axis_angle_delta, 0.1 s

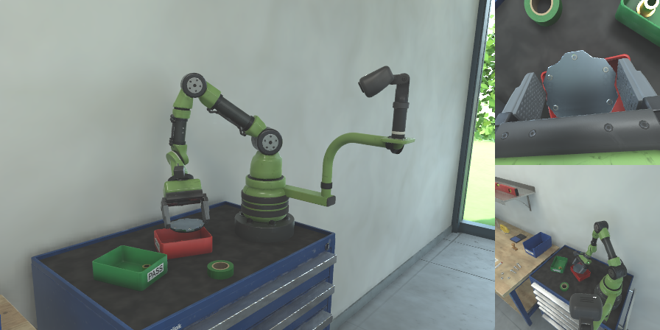R 259 -46 91, 27 55 -79, 88 -48 -3, 89. Camera 909 743 451, -73 -65 -21, -67 74 2

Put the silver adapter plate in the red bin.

position: -0.4 -2.0 -1.4; rotation: -0.48 -0.17 0.86 3.6; gripper: 7.9
